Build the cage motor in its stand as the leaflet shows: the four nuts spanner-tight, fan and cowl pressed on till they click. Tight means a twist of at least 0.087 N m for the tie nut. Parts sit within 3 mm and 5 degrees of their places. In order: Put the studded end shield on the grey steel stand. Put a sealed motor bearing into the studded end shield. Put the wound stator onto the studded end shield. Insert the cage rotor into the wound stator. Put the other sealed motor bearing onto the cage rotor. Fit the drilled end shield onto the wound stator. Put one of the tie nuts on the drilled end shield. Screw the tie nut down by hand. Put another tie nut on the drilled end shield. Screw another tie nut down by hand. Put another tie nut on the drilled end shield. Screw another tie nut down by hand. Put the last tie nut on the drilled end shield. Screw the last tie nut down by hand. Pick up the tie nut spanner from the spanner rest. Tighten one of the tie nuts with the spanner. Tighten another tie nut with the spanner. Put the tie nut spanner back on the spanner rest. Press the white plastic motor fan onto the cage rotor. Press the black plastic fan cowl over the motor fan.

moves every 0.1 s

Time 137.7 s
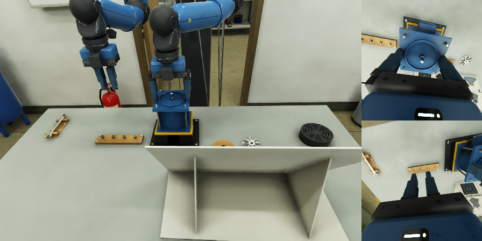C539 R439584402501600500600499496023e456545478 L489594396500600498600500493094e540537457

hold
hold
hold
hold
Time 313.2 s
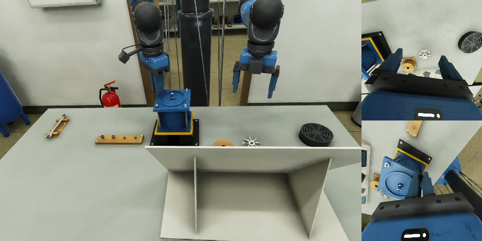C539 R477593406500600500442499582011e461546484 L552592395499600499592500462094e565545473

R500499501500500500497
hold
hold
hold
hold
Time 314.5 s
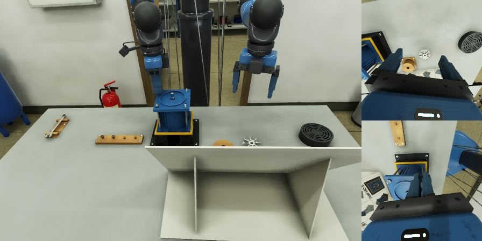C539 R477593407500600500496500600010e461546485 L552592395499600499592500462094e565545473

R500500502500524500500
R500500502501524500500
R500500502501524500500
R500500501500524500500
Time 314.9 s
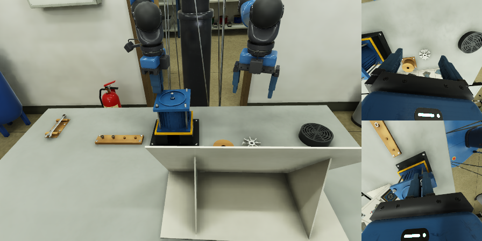C539 R477593408500600501532499595010e461546485 L552592395499600499592500462094e565545473

R500500501500523500500
R500499501500523500500
R500499501500524500500
R501499501500524500500
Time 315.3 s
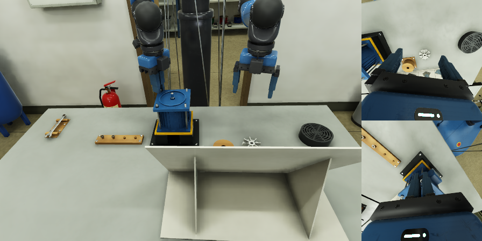C539 R477593409500600501564499577010e461546486 L552592395499600499592500462094e565545473

R501500501500524500500
R501500501499524500500
R501500501499524500500
R501500501500524500500
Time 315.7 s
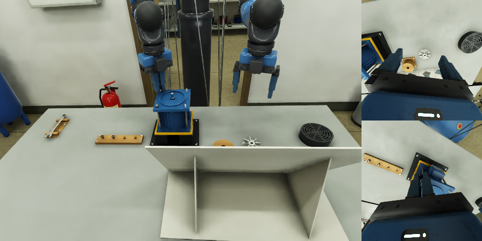C539 R478593409501600500585500552010e461546486 L552592395499600499592500462094e565545473

R501500501501524500500
R502500501500524500500
R502500501500524500500
R502499501500523500500
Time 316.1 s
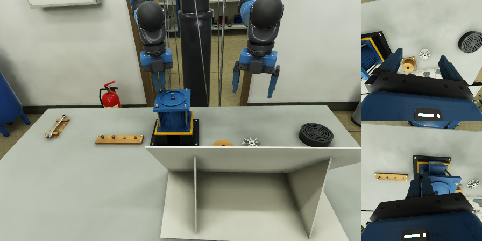C539 R479593409500600500599500513010e461546486 L552592395499600499592500462094e565545473

R502500500500523500500
R502500500500524500500
R502500500500524500500
R502500500500524500500
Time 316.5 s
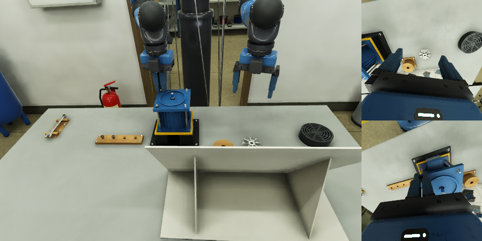C539 R480593409500600500597500477010e461546486 L552592395499600499592500462094e565545473

R502500499500524499500
R502500499500523499500
R502500499500523500500
R502500499500524500500
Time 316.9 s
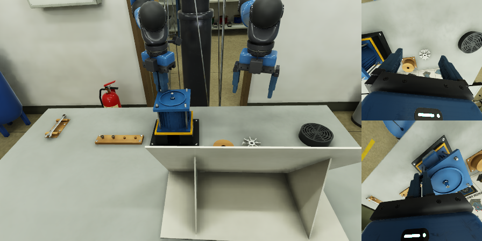C539 R480593409500600500582500443010e461546486 L552592395499600499592500462094e565545473

R501500499500524500500
R500499498500523500500
R500499498500519500500
R500499499499513500500
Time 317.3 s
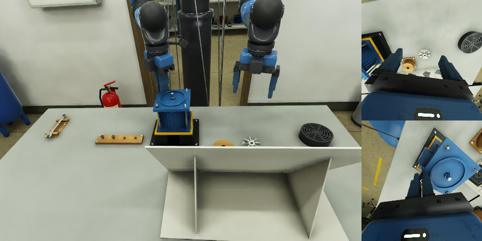C539 R481593408501600500561500420010e462546485 L552592395499600499592500462094e565545473

R500499499499507500500
hold
hold
R499499499500499500514
R499499499500499500505
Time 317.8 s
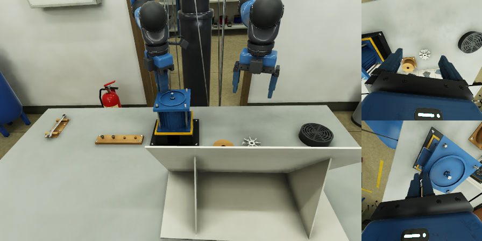C539 R481593408501600500558499418010e462546485 L552592395499600499592500462094e565545473

hold
hold
R500499499499500500500
R500498498
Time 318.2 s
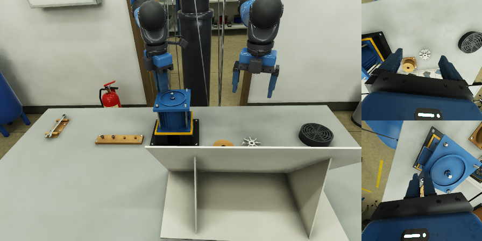C539 R480593408501600500558499418015e462546485 L552592395499600499592500462094e565545473

R500497500
R500496501500498500500
R500495502500496500500
R500496502500492500500
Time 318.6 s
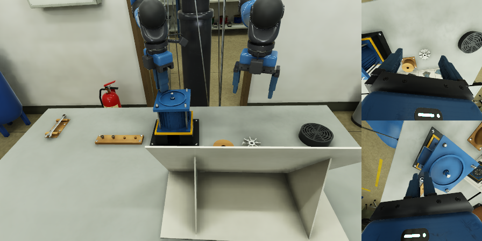C539 R480591408501600499560499420015e462546485 L552592395499600499592500462094e565545473

R499499502500488500500
R499500501500482500500
R499500501500477500500
R499500501500476500500
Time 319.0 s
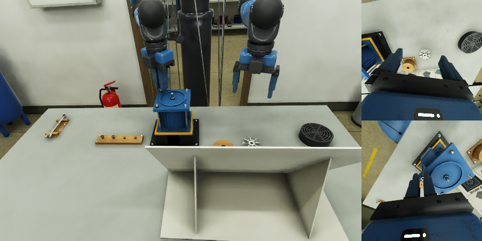C539 R480591409501600500579499439015e461546486 L552592395499600499592500462094e565545473

R499500501500475500500
R499500500500475500500
R499500500500475500500
R498500501500475500500
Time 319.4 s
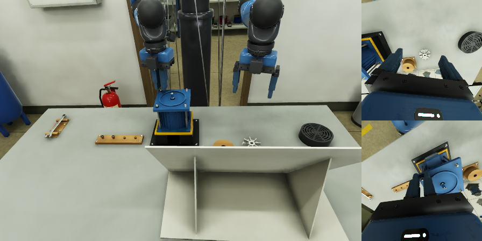C539 R480591409501600500595499468015e461546486 L552592395499600499592500462094e565545473

R498500501500475500500
R498499501500475500500
R498499500500476500500
R499500500500476501500
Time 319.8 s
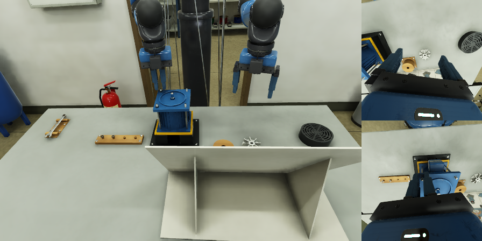C539 R479591409501600500600499507015e461546486 L552592395499600499592500462094e565545473

R499500500500475501500
R499499500500475500500
R498499499500475500500
R498499499500475500500
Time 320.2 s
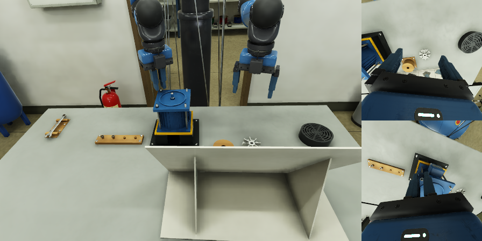C539 R478591409500600500588499548015e461546486 L552592395499600499592500462094e565545473

R498500499500475500500
R499500499500475500500
R499500498500475500500
R499500498500475500500
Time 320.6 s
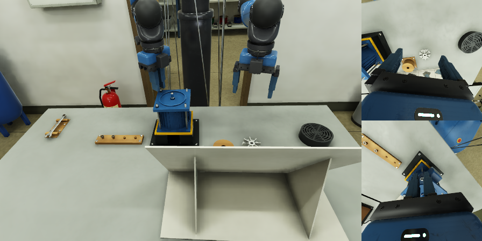C539 R477591409500600501563499577015e461546485 L552592395499600499592500462094e565545473

R499500498500475500500
R499500498500475500500
R499500499500476500500
R499500499500476500500
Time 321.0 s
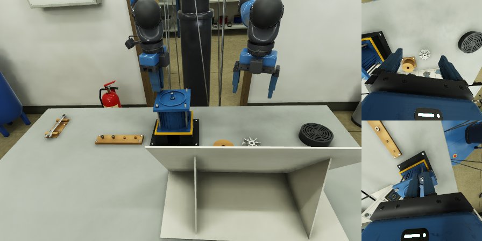C539 R477591408500600501530499595015e461546485 L552592395499600499592500462094e565545473

R500500498500475500500
R500500498500475500500
R500500499500475500500
R500500499500475500500
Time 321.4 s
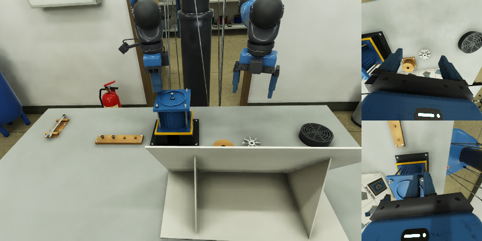C539 R477591407500600501491499600015e461546484 L552592395499600499592500462094e565545473

R500500499500475500500
R501500499500475500500
R501499499500476500500
R501499499500481500500
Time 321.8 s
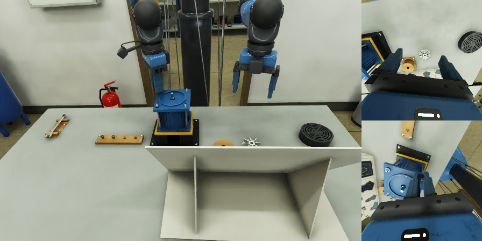C539 R477591406499600501455499589015e462546483 L552592395499600499592500462094e565545473

R500500499500486500500
R500502499500492500500
R500503499500497500500
R501504500
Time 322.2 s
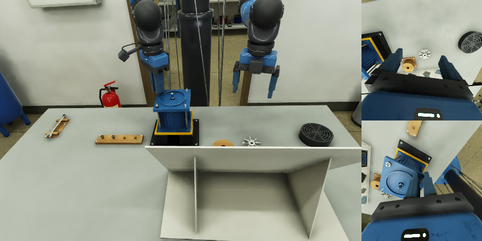C539 R477592406499600501443499582015e462546483 L552592395499600499592500462094e565545473

R501504500
hold
hold
hold
R500500500499499500497
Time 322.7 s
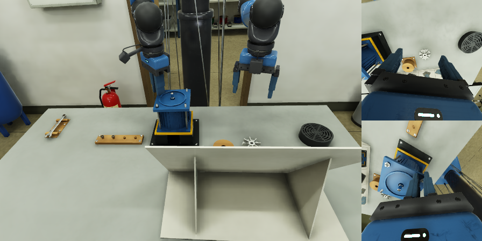C539 R477593406499600501443499582015e462546483 L552592395499600499592500462094e565545473

R500500500500499500496
R500500501500500500500
hold
R500500500500500500497
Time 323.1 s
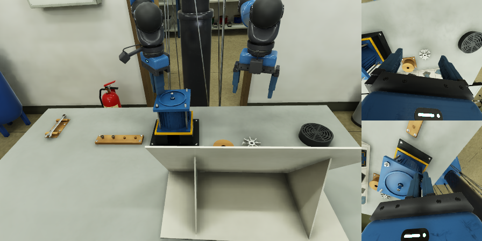C539 R477593406499600500442499582011e462546484 L552592395499600499592500462094e565545473

hold
hold
hold
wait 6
R499500500500505500500
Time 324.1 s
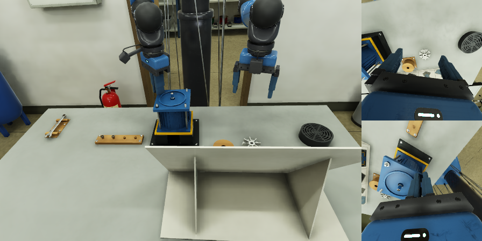C539 R477593406499600501443499582009e462546483 L552592395499600499592500462094e565545473

R499500501500511500500
R499500501500517500500
R499500502500522500500
R499501502500524500500
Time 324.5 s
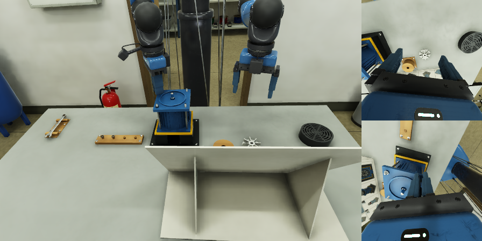C539 R477593406500600501468499595009e461546484 L552592395499600499592500462094e565545473

R498501502500524500500
R498500502500524500500
R499500501500524500500
R499500501500524500500
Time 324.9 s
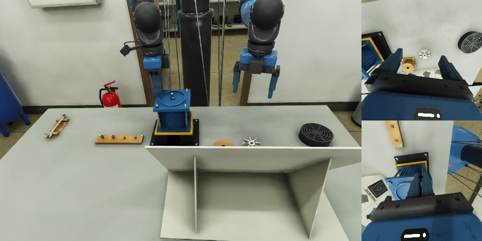C539 R477593407500600501505499600009e461546485 L552592395499600499592500462094e565545473

R499499501500524500500
R499500501500524500500
R499500500500524501500
R499500501500524501500
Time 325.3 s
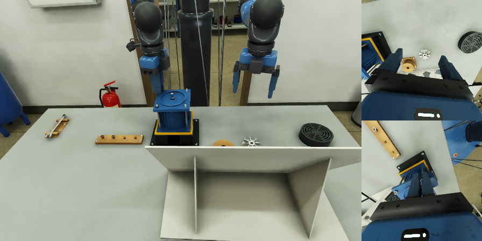C539 R477593408500600501541499591009e461546485 L552592395499600499592500462094e565545473

R499500501500524500500
R500500500500524500500
R500500500500524500500
R500500500500524500500
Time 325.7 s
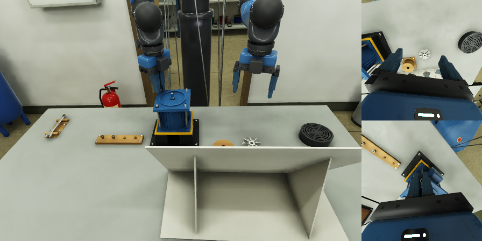C539 R478593408501600501571499570009e461546485 L552592395499600499592500462094e565545473

R500499500500524501500
R500499500500524501500
R501499501499524500500
R501499501499524500500
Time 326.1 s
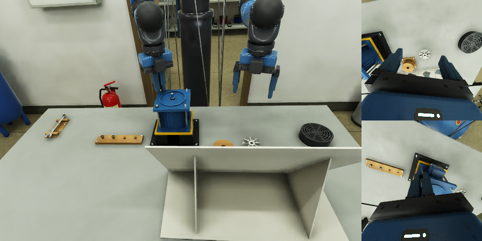C539 R478593409501600500592499540009e461546486 L552592395499600499592500462094e565545473

R501499500500524500500
R501499500500524500500
R501499499500524500500
R501500499500524500500
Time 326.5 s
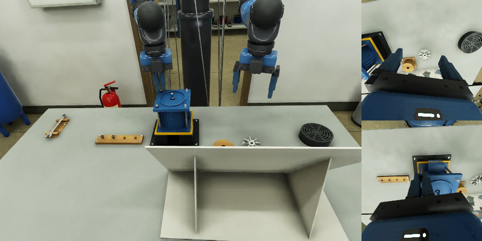C539 R479593409501600500600499504009e461546486 L552592395499600499592500462094e565545473

R500500499500524500500
R500500499500524500500
R501500499500524501500
R501500499500524501500
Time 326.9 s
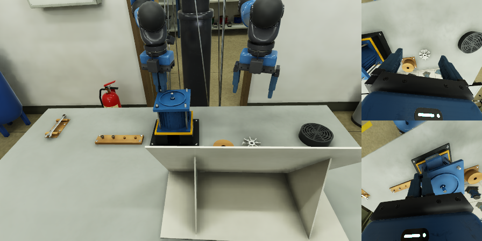C539 R480593409501600500596499472009e461546486 L552592395499600499592500462094e565545473

R501500499499524500500
R500500499499524500500
R500500499500524500500
R500500499500524501500
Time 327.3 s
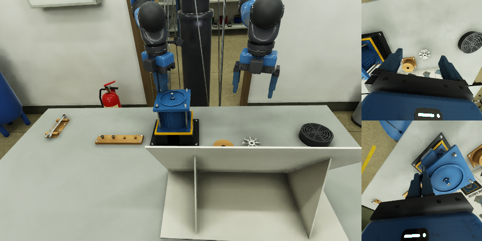C539 R480593408501600500577499436009e461546485 L552592395499600499592500462094e565545473

R500500499500523501500
R500500499500519500500
R499500499499514500500
R499500499
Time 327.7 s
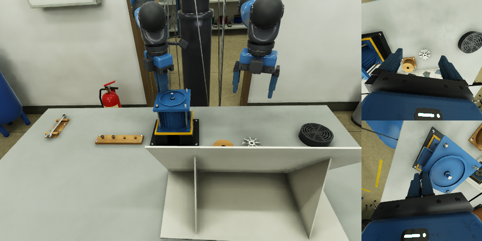C539 R481593408501600500559499419009e462546485 L552592395499600499592500462094e565545473

R499500499500502501500
hold
hold
R499500500500499500506
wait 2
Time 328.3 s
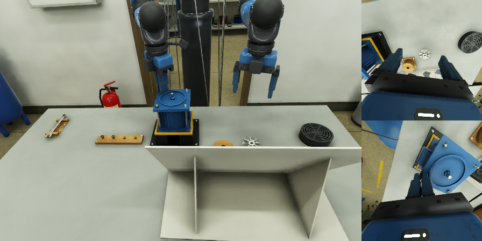C539 R481593408501600500557499418009e462546485 L552592395499600499592500462094e565545473

hold
hold
hold
hold
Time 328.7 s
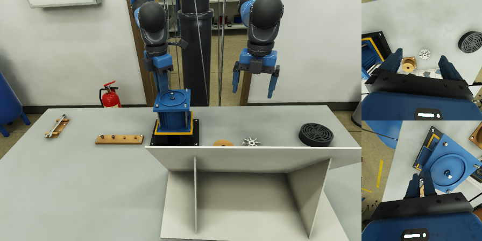C539 R480593408501600500558499418015e462546485 L552592395499600499592500462094e565545473

R500498501
R501496501
R500496501500498500500
R500496501500496500500
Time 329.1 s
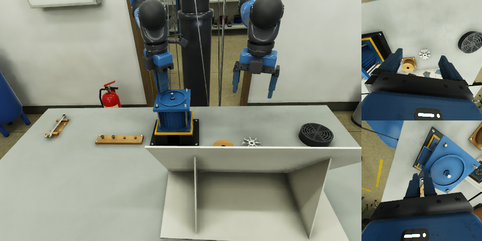C539 R480592408501600500559499420015e462546485 L552592395499600499592500462094e565545473

R499497501500492500500
R499499500500488500500
R500499500500482500500
R500499501500477500500
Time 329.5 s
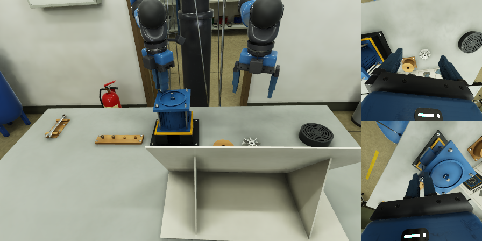C539 R480591408501600500576499435015e462546485 L552592395499600499592500462094e565545473

R499499501500475500500
R499500501500475500500
R499500501500476500500
R498500501500476500500
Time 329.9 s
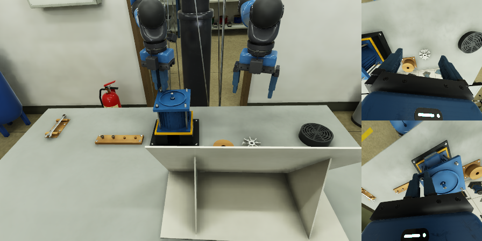C539 R480591409501600500595499468015e461546485 L552592395499600499592500462094e565545473

R498500501500475500500
R498500501500475500500
R498499500500475500500
R498499500500475500500
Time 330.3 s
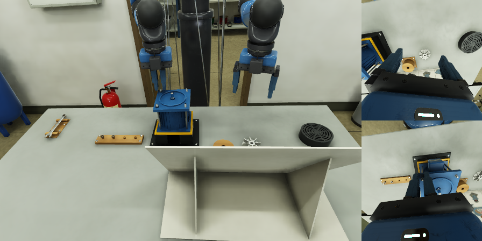C539 R479591409501600500600499501015e461546486 L552592395499600499592500462094e565545473

R498500500499475500500
R498500500500475500500
R498499499500475500500
R498499499500476500500
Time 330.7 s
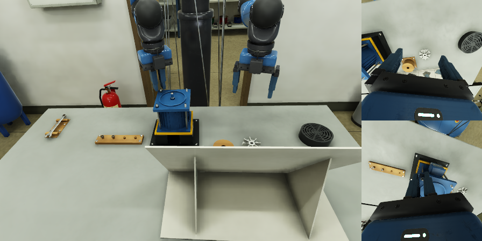C539 R478591409501600500592499539015e461546486 L552592395499600499592500462094e565545473

R499500500500476500500
R499500499500475500500
R499500499500475500500
R499500499500475500500
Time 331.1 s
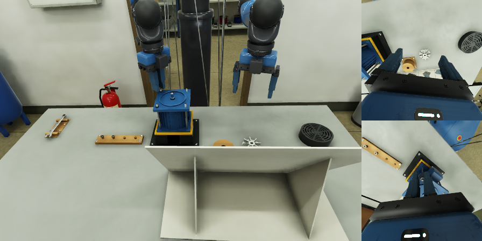C539 R477591409501600501571499571015e461546485 L552592395499600499592500462094e565545473

R500500499500475500500
R500500498500475500500
R499500498500475500500
R499499498500475500500
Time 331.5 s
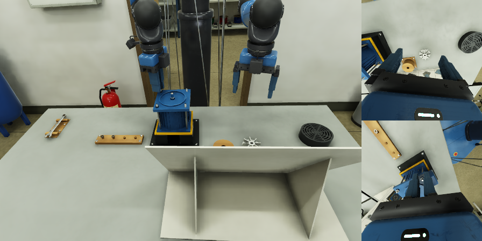C539 R477591408500600501539499592015e461546485 L552592395499600499592500462094e565545473

R500499499500475500500
R500500499500476500500
R500500499499475500500
R499500499499475500500
